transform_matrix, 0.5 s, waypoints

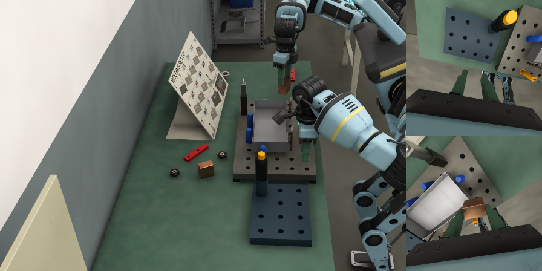R 442 -114 190, 0 0 -100, -42 -91 0, 50. L 391 399 236, 1 0 -100, 0 -100 0, 31. Base. Camera 493 1579 1165, 13 -80 -59, -99 -11 -7
right matrix: 0.906 -0.424 -0.004 0.442 -0.424 -0.906 0.003 -0.114 -0.005 -0.001 -1.000 0.190; gripper: 0.050
left matrix: 1.000 -0.003 0.005 0.391 -0.003 -1.000 0.004 0.399 0.005 -0.004 -1.000 0.236; gripper: 0.031
base: 0.000 0.000 0.000

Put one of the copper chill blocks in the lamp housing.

right matrix: 1.000 -0.009 -0.002 0.457 -0.009 -1.000 0.004 -0.067 -0.002 -0.004 -1.000 0.151; gripper: 0.040
left matrix: 1.000 -0.003 0.006 0.391 -0.003 -1.000 0.003 0.399 0.006 -0.003 -1.000 0.236
